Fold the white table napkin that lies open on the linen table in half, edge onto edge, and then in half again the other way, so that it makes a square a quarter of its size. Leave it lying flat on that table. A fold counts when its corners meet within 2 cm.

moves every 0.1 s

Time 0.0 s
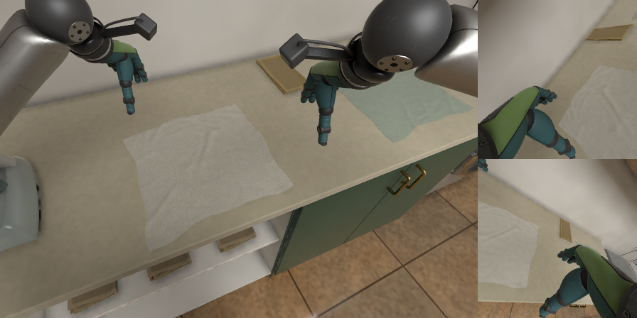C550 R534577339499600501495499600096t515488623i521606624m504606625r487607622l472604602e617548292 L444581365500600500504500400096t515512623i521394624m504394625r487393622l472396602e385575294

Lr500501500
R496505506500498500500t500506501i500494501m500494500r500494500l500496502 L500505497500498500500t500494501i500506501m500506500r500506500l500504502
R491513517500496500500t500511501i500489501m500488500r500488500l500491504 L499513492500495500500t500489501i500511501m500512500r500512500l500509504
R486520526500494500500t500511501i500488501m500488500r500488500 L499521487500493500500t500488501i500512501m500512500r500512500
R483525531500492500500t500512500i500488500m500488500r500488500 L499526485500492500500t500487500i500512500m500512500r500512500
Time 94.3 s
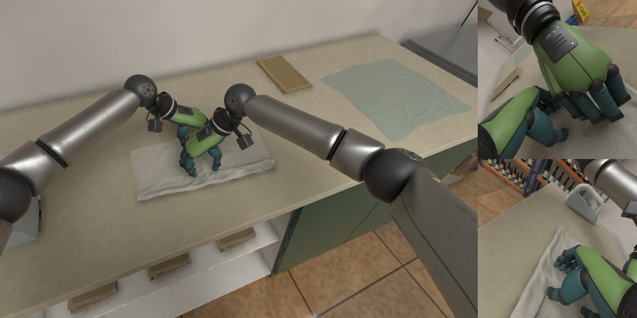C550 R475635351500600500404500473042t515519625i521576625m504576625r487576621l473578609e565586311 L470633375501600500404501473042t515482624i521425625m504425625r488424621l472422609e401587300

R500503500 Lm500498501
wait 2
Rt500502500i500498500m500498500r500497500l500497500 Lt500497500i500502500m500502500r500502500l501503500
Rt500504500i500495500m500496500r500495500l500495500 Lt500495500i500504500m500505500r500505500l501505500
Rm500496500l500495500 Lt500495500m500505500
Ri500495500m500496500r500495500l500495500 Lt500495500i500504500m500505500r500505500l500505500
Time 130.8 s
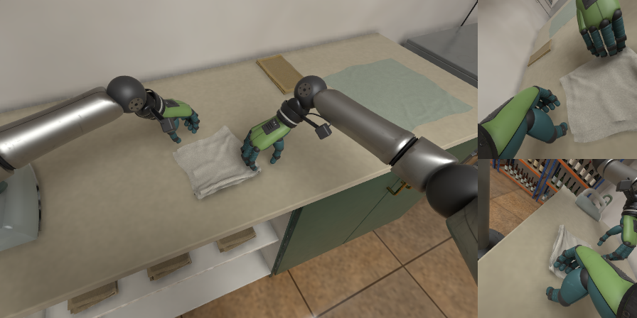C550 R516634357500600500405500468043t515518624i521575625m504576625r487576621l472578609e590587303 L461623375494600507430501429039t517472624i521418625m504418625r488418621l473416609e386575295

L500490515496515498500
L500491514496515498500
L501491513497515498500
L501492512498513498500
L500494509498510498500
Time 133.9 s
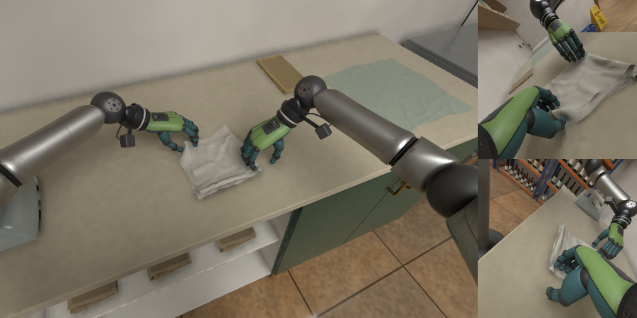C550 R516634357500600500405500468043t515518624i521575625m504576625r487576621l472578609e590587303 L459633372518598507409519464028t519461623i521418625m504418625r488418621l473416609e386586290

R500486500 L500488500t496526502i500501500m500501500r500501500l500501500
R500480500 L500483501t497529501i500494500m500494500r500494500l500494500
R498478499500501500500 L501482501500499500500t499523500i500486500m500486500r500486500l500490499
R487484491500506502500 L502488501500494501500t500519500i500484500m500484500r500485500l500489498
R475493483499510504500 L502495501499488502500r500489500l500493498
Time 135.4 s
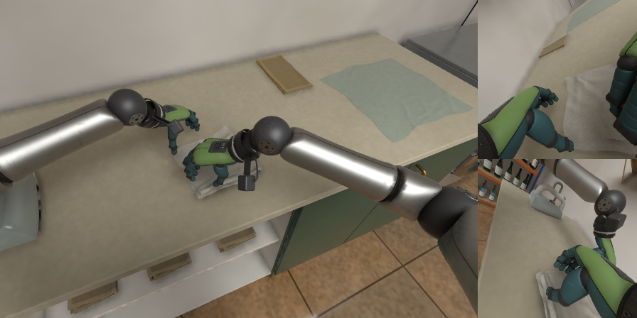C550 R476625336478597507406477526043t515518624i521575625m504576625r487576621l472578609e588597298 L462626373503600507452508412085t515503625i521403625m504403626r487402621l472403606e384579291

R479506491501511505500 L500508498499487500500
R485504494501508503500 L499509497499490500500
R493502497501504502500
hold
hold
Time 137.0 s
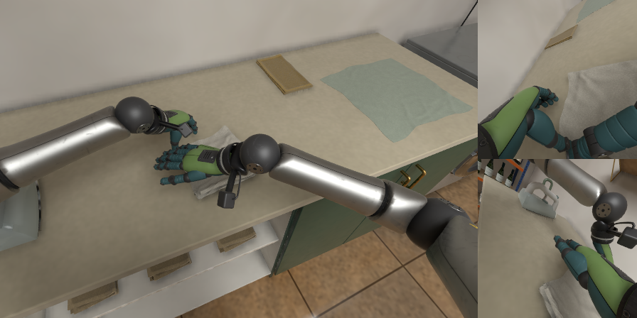C550 R471626334474596510410472535027t562599578i524636605m504645610r483641602l461619589e585603296 L462629372503600507463507407085t515503625i521403625m504403626r487402621l472403606e385581291

Rt487473513i490430527m500409501r504427514l505460515
Rt474462507i495425515m502408468r507403479l513426497
Rt467459495i500444501m503445450r506428451l515430468
Rt476470493i502472496m502483465l504462457
Rt487484494i501490498r501496481l504491472
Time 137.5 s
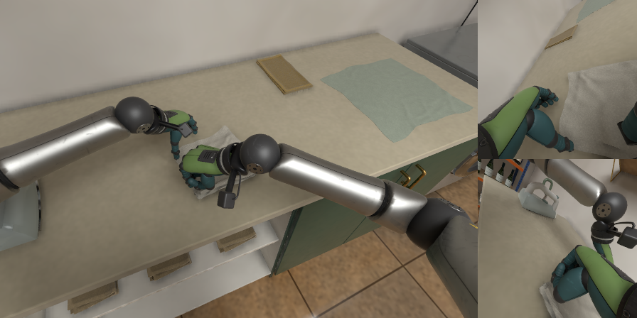C550 R471626334474596510410472535000t526548583i517552626m506544576r490540571l476538565e585603296 L462629372503600507463507407085t515503625i521403625m504403626r487402621l472403606e385581291

Rt494494497i501495499m500499496r500499493l503500491
R499501500t497498498i500498500r500500496l502500497 L500501500
R498507501t498498499i500498499 L501502501
R498513501 L501504501
R499515501 L501506500
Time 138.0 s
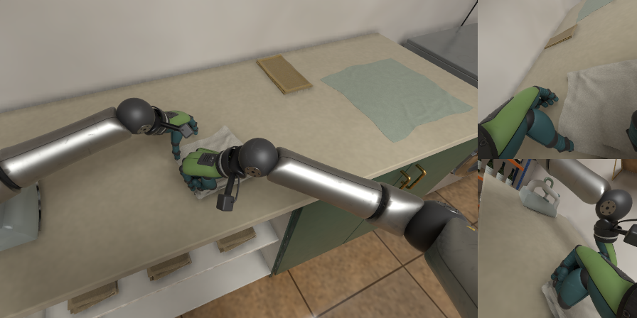C550 R470629334474596510410472535000t522544581i518546624m506543574r490540567l478538559e584604295 L462630373503600507463507407085t515503625i521403625m504403626r487402621l472403606e385582291

R500514500 L500507500e501499501
R501511500i500502501 L500506500
R502508500 L500505500
R502507501 L500505500
R502506501 L500504500
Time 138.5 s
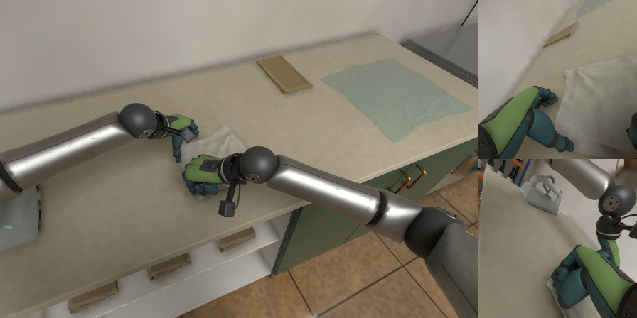C550 R471635335474596510410472535000t521544581i518548624m506543574r490540567l478538559e585606294 L462633373503600507463507407085t515504625i521403625m504403626r487402621l472403606e386582292

R501504500 L500502501t500500499
Ri499500500 L499502502
L498502503
L497501504t499499500
L497501506t499498500
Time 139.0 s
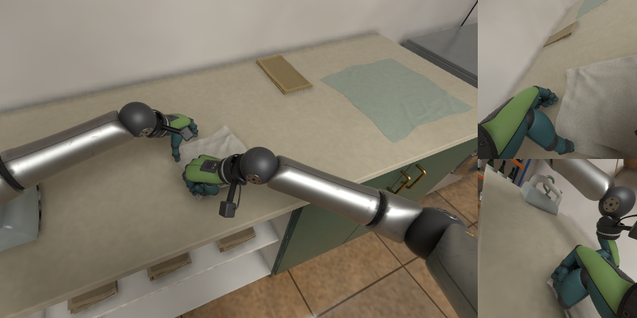C550 R471635335474596510411472535000t521544581i517548625m506543574r490540567l478538559e585606293 L461633374503600506463507407086t516504624i521403625m504403626r487402621l472403606e386582292

L497501507
L497501507
L497500507
L496500508t498498501
Ri500501500 L497501507
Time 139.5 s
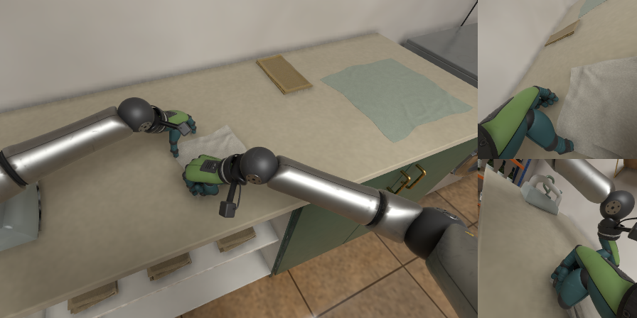C550 R471635335474596510411472535000t521544581i517548625m506543574r490540567l478538559e585606293 L460633378503600506463507407085t515504624i521403625m504403626r487402621l472403606e387582293

L498501504
hold
Ri499502501 L499501501
Ri499501500
Ri499502501
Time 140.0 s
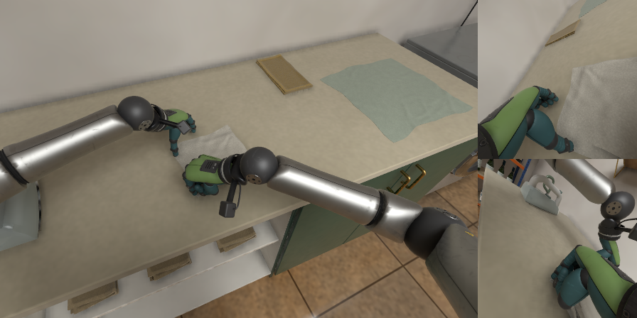C550 R471635335474596510411472535000t521544581i517548624m506543574r490540567l478538559e585606293 L459633379503600506463507407085t515504624i521403625m504403626r487402621l472403606e387582293

Lt499497501
Ri499502501
R501500500 Lt499497500
R500494500i500501500
R501491499
R504492497i500499500
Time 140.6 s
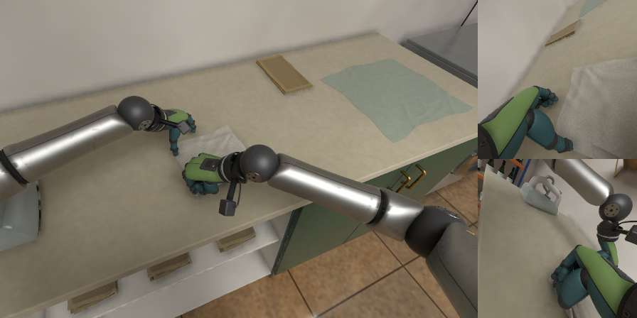C550 R471634335474596510410472535000t521544581i517548624m506543574r490540567l478538559e585605294 L459633379503600506463507407084t515502624i521403625m504403626r487402621l472403606e387582293

R506497496i500502501 Lt499499500
R505504497i500502501
R502508499
R501508500
R500506500 L500499500t499500500
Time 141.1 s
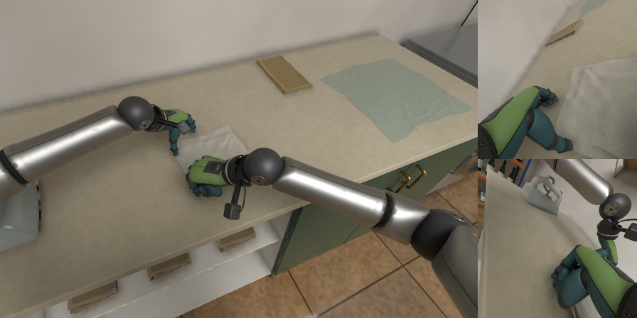C550 R473634333474596510410472535000t521544581i517548625m506543574r490540567l478538559e587606292 L459633379503600506463507407084t514502624i521403625m504403626r487402621l472403606e387582293

Ri500499500 L500494500t500500501
L499489501t500501500
L497485502t501501500
L496486503
L494490503
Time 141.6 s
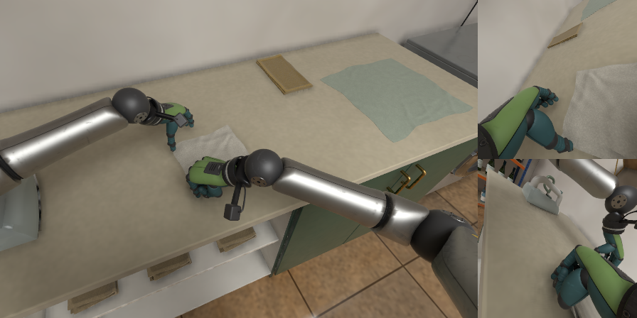C550 R473635333474596510411472535000t521544581i518547624m506543574r490540567l478538559e587606292 L458628379503600507463507407085t515503625i521403625m504403626r487402621l472403606e386579293

Ri499501500 L494494503
L497497502
hold
Ri499502501
hold
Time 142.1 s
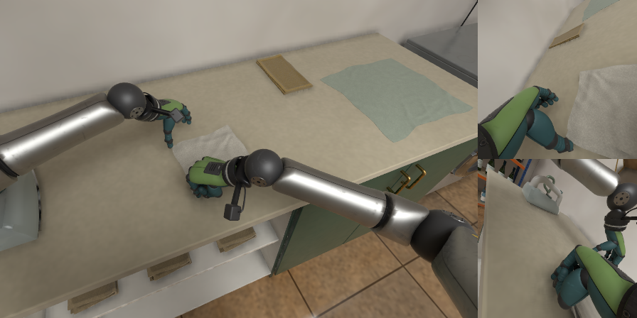C550 R473635333474596510411472535000t521544580i517547624m506543574r490540567l478538559e587606292 L457626380503600507463507407085t515503625i521403625m504403626r487402621l472403606e386579293

R500500500 L500501504
R500496500 L499503511
R499494500 L499506515
R496495500 L499510514
R495499500i500499500 L499512510500499500500
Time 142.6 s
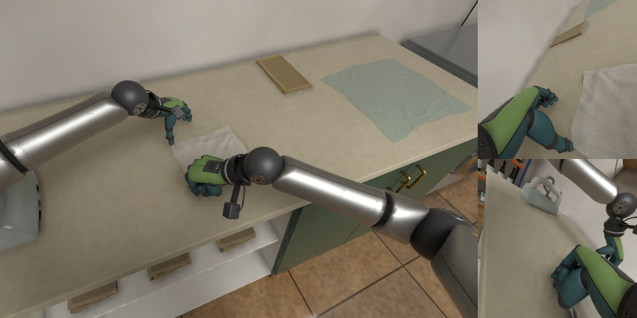C550 R473634333474596510410472535000t521544581i517549625m506543574r490540567l478538559e586606293 L456628385503600506463507407085t515503625i521403625m504403626r487402621l472403606e389579296

R497503501 L499511505
R500505500 L499509502
R500505500 L500508500
R500504500 L501506500
L500503499
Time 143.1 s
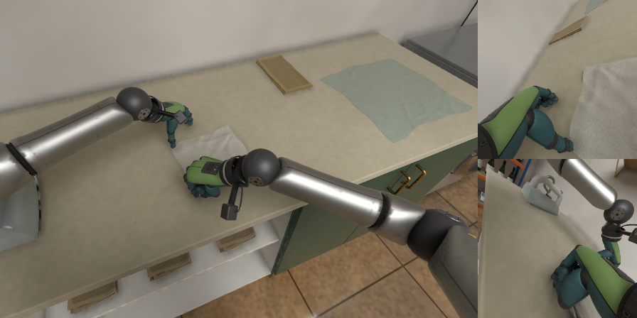C550 R472635333474596510411472535000t521544581i517547624m506543574r490540567l478538559e586607293 L456633387503600507464507407085t515503625i521403625m504403626r487402621l472403606e391582296

L500501498
Ri500502501 L500501497
L501501495
L501501494
L501501495t501500500e497497499
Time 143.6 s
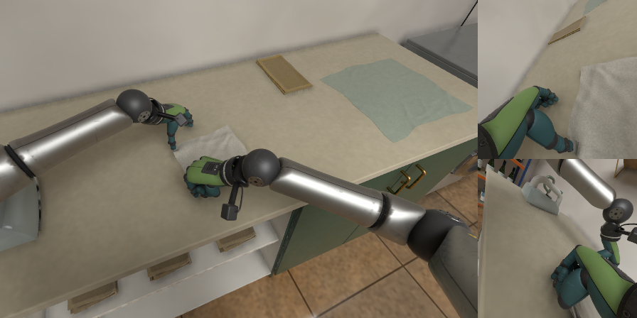C550 R472635333474596510411472535000t521544581i518547624m506543574r490540567l478538559e586607293 L457633385502600506464507407085t514503625i521403625m504403626r487402621l472403606e390582295

L501501495
Ri499502501 L501500494
L501501494
L501501496
hold
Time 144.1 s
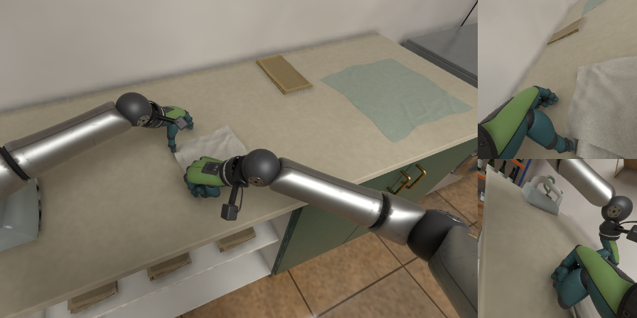C550 R472635333474596510411472535000t521544581i517548624m506543574r490540567l478538559e586607292 L457633382502600506464507407085t515503625i521403625m504403626r487402621l472403606e388581294

hold
hold
R501493501
R502484503
R505482512i500501500
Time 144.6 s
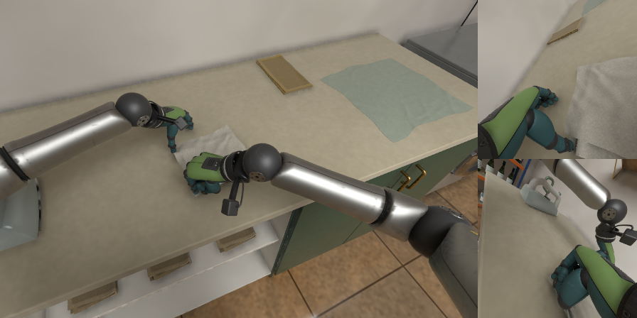C550 R472631334474596510410472535000t521544581i517548624m506543574r490540567l478538559e586605294 L457633382502600506464507407085t515503625i521403625m504403626r487402621l472403606e388581294

R507486520
R504495526 Lt501501499
R500502528i500502501
R498510520i500502501
R497514510
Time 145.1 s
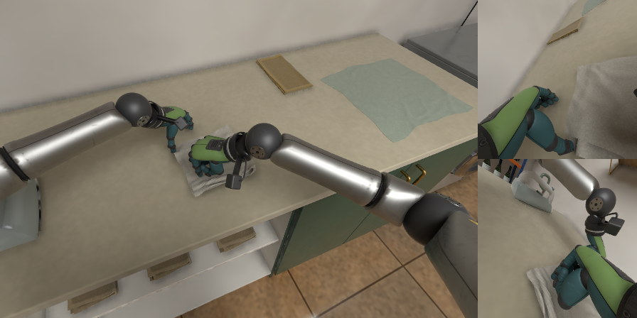C550 R474631346474596510410472535000t521544581i518547624m506543574r490540567l478538559e584601297 L457633382502600506464507407085t515504624i521403625m504403626r487402621l472403606e388581294

R498512502
R500507500 L500500500t500500501
R501503497
R501502496
R501501494 Lt500499500
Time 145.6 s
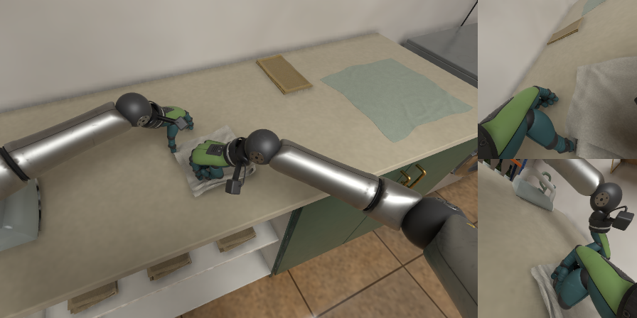C550 R473634346474596510410472535000t521544581i518548625m506543574r490540567l478538559e584603296 L457633382503600506464507407085t515504624i521403625m504403626r487402621l472403606e388581294

R502500494
R503500494
R502500494
R501500496
hold
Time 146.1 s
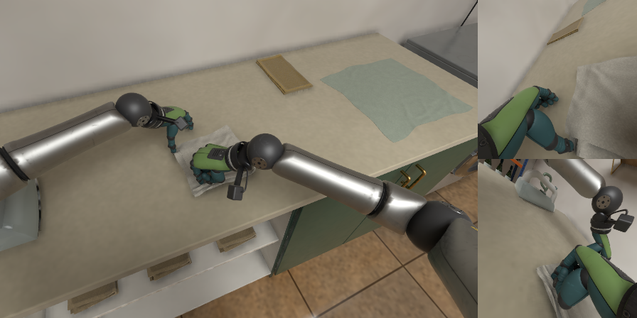C550 R474634343474596510410472535000t521544581i518548625m506543574r490540567l478538559e586603295 L457633382503600506464507407085t515504624i521403625m504403626r487402621l472403606e388581294

hold
R500501500
R500501499
R500501497
R500501496
R501501495e503498500 Lt500499501
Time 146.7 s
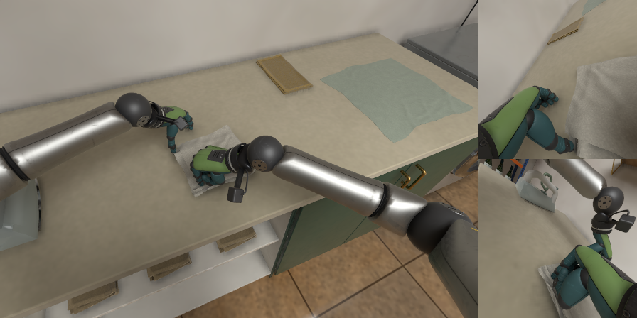C550 R474635342474596510410472535000t521544581i518548625m506543574r490540567l478538559e586604295 L457633382503600506464507407085t515504624i521403625m504403626r487402621l472403606e388581294

R501500495
hold
hold
hold
L502500499t499499500
L503500498
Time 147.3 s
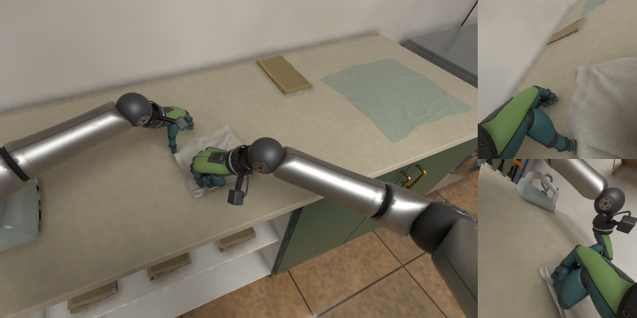C550 R475635340474596510410472535000t521544581i518548625m506543574r490540567l478538559e587603294 L458633382502600506464507407084t515503625i521403625m504403626r487402621l472403606e388581294

L504500497t500500499
L505500496
L505500497
L504500497
hold
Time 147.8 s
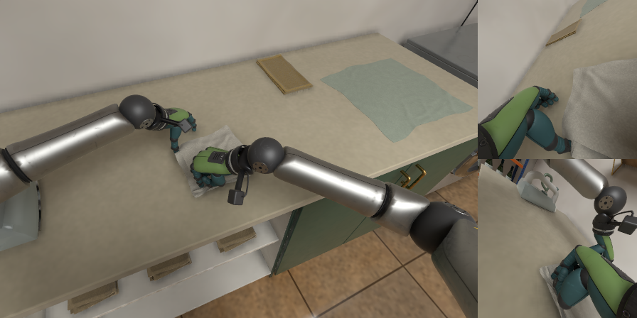C550 R475635340474596510410472535000t521544581i518548625m506543574r490540567l478538559e587603294 L460633380503600506464507407084t515503624i521403625m504403626r487402621l472403606e388582294

hold
hold
R500500498
R500500497
R501501496
R501501496
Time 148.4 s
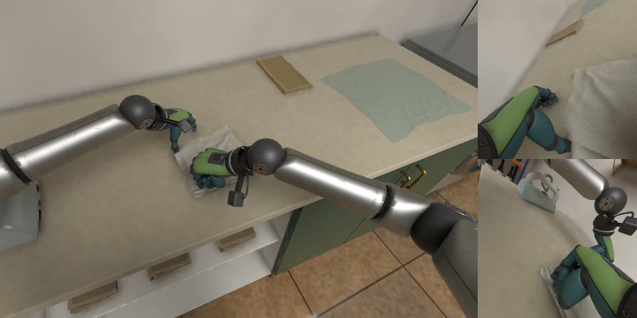C550 R475635339474596510410472535000t521544581i518548625m506543574r490540567l478538559e587604294 L460633380503600506464507407084t515503624i521403625m504403626r487402621l472403606e388582294

R501500496
R501500497
R500500498
hold
Ri499500500
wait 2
R500500499
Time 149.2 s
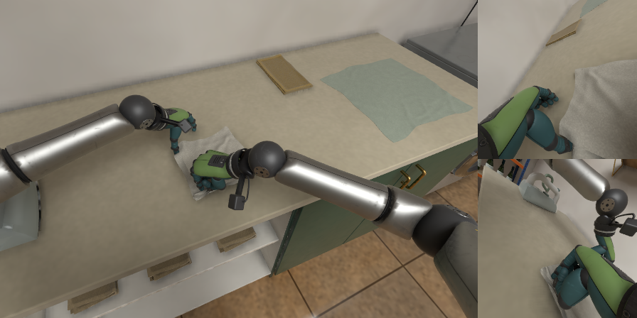C550 R475635338474596510410472535000t521544581i517548625m506543574r490540567l478538559e588604294 L460633380503600506464507407085t515503624i521403625m504403626r487402621l472403606e388582294

R501500497
R501500496
R501500497
hold
hold
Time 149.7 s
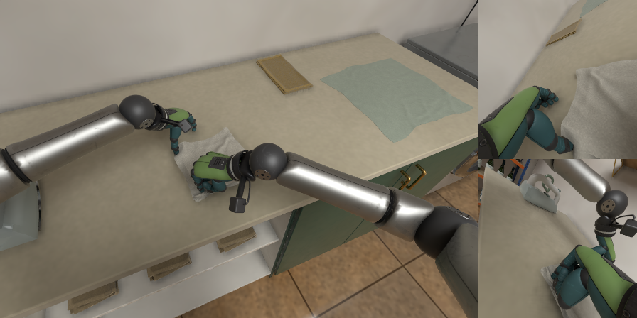C550 R475635336474596510410472535000t521544581i517548625m506543574r490540567l478538559e588604293 L460633380503600506464507407085t515503624i521403625m504403626r487402621l472403606e388582294

hold
R501500498
R501500497
R501500497i500499500
R501500497
hold
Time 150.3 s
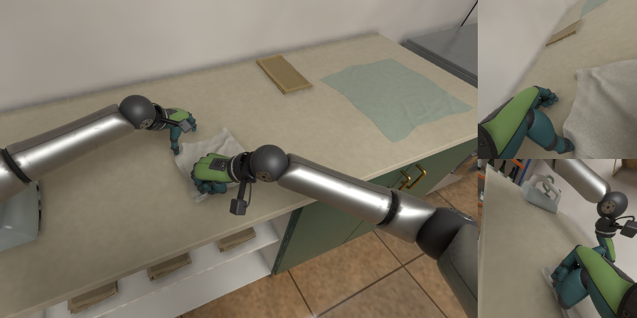C550 R476635335474596510410472535000t521544581i517548624m506543574r490540567l478538559e589605292 L460633380503600506464507407085t515503624i521403625m504403626r487402621l472403606e388582294

hold
R500501500
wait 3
R501500498i500501500
R501500497
R501497498
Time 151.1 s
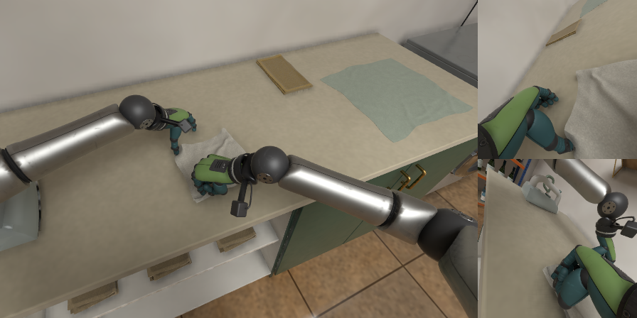C550 R476635334474596510410472535000t521544581i517548624m506543574r490540567l478538559e590605292 L460633380503600506464507407085t515503624i521403625m504403626r487402621l472403606e388582294

R500494500i500499500
R500489503i500497499
R500486507i500499500
R500488510
R500493510
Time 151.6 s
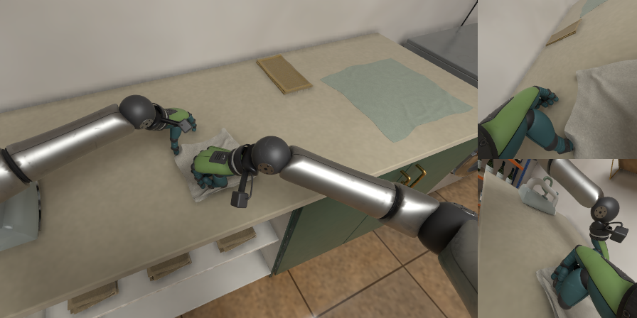C550 R476629337474596510410472535000t521544581i517547624m506543574r490540567l478538559e589602294 L460633380503600506464507407085t515503624i521403625m504403626r487402621l472403606e388582294

R500496507
hold
hold
hold
L499500500
L498499499
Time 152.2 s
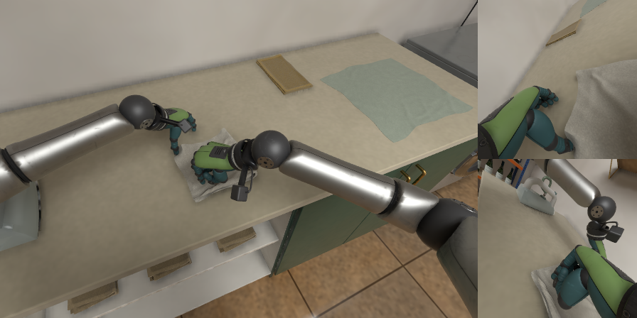C550 R476628339474596510410472535000t521544581i517548624m506543574r490540567l478538559e589601295 L459633380503600506464507407085t515503624i521403625m504403626r487402621l472403606e388582294

L498497499
L497494500
L495490501
L492486501
L488482502
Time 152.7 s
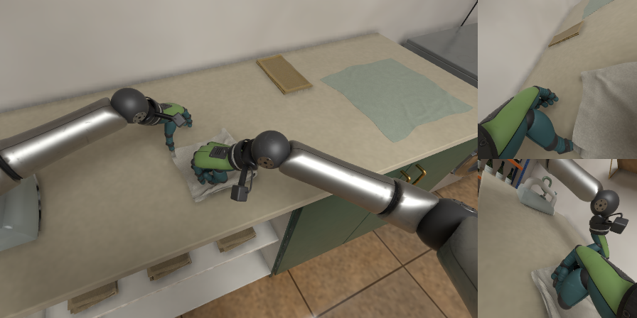C550 R476628339474596510410472535000t521544581i517548624m506543574r490540567l478538559e589601295 L457629380503600507464507407085t515503624i521403625m504403626r487402621l472403606e386580293

L485479504
L485480505
L487483505
L493490503
L497496501
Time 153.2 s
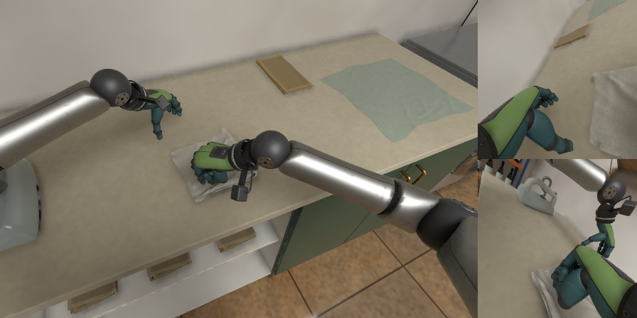C550 R476628339474596510410472535000t521544581i517548624m506543574r490540567l478538559e589601295 L450619382503600507464507407085t515503624i521403625m504403626r487402621l472403606e383575292

hold
hold
L504507499
L508514498
L510520498
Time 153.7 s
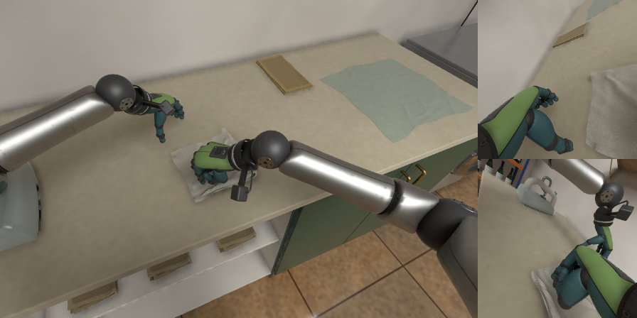C550 R476628339474596510410472535000t521544581i517548624m506543574r490540567l478538559e589601295 L452623382502600506464507407085t515503624i521403625m504403626r487402621l472403606e384577292

L511521498
L510519499e506506503
L507515500
L503512500
L502511499
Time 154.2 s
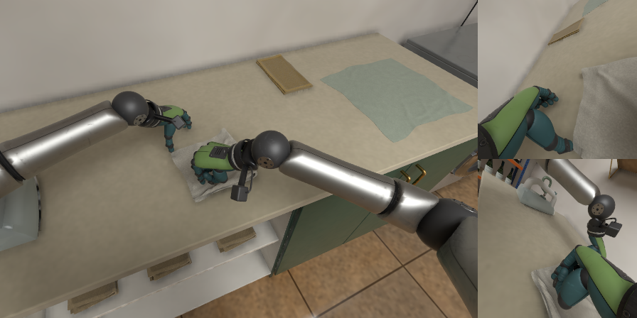C550 R476628339474596510410472535000t521544581i517548624m506543574r490540567l478538559e589601295 L456632381503600506464507407085t515503624i521403625m504403626r487402621l472403606e387580293

L503506500
L504502502
L505500503
L507500504
L508500504t501500501
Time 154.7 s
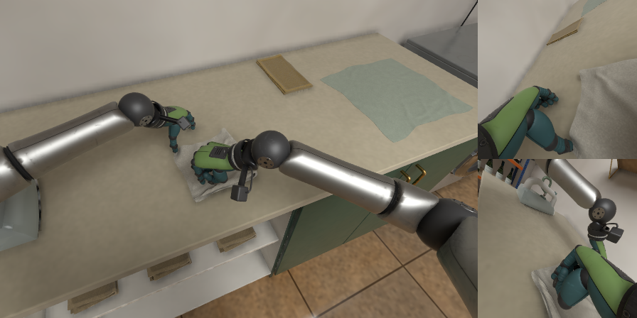C550 R476628339474596510410472535000t521544581i517548624m506543574r490540567l478538559e589601295 L459633383503600506464507407085t514503624i521403625m504403626r487402621l472403606e389582295

L507500504
L506500503
L505501502
L503501501
hold
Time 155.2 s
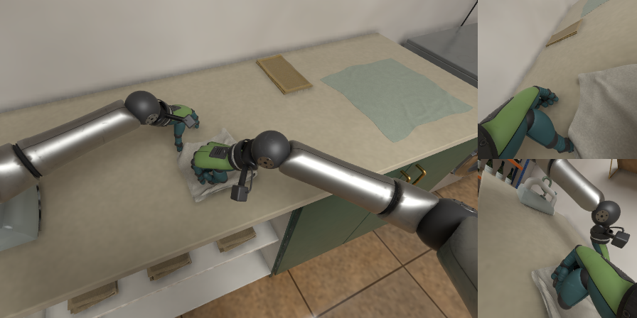C550 R476628339474596510410472535000t521544581i517548624m506543574r490540567l478538559e589601295 L461633384502600506464507407085t515504625i521403625m504403626r487402621l472403606e391582296

Lt501498500
hold
L500501501
L502501502
L504500502
L505500502
L506501503
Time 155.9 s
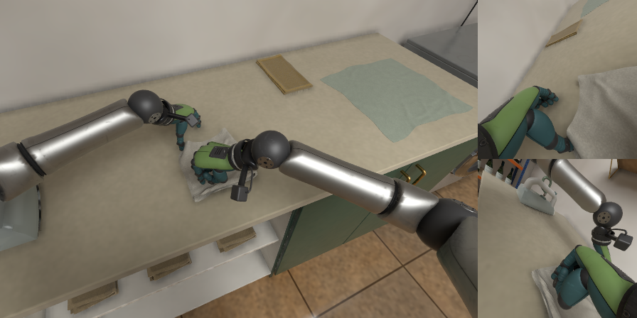C550 R476628339474596510410472535000t521544581i517548624m506543574r490540567l478538559e589601295 L463633385502600506464507407085t515503624i521403625m504403626r487402621l472403606e393582297

L505501503
L504500502
L502500501
hold
hold
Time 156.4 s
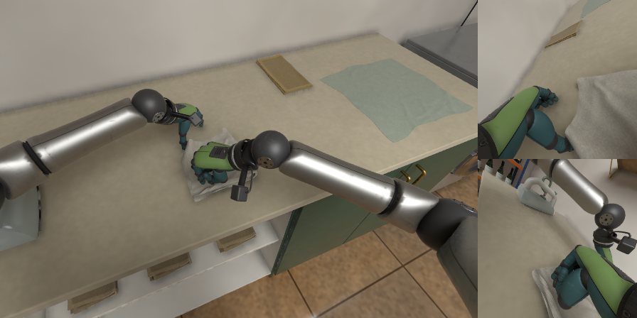C550 R476628339474596510410472535000t521544581i517548624m506543574r490540567l478538559e589601295 L465633385503600506464507407085t515503624i521403625m504403626r487402621l472403606e394582298

R500499498498505498500 Lt500499500
R501498497497510495500
R501497497496513494500
R501496497495515493500
R501496496495516493500
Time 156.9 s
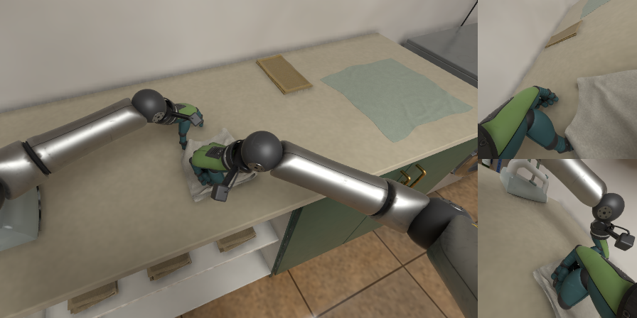C550 R477627337485599507418484555000t521544581i517548624m506543574r490540567l478538559e585602296 L465633385503600506464507407084t515503624i521403625m504403626r487402621l472403606e394582298

R500495496496516493500
R501496497496516493500
R501496497495515493500
R501496497496513494500
R500497498497510495500
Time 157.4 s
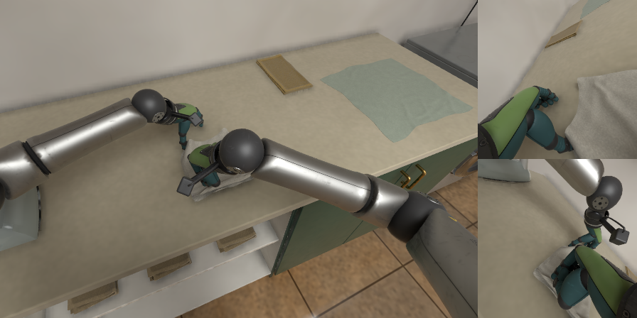C550 R478625335498600501436498576000t521544581i517548624m506543574r490540567l478538559e577602299 L465633385503600506464507407084t515503624i521403625m504403626r487402621l472403606e394582298

R500499498498505497500
hold
R500500500
Lt500500499
Ri500501500
Rt499500507i499509502m500500504 Lt500501500
Rt498492529i499524505m499503521r500499513l500499506
